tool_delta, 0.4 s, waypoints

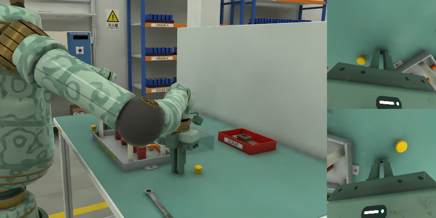R 43 378 863, 0 100 -1, 84 0 -54, 12. L -236 378 1289, 0 100 0, 84 0 -55, 12. Base. Camera 392, 0 22 97, 100 0 0

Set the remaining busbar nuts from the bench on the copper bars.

R501500479500500500488 L500500479500500500488 B500500500
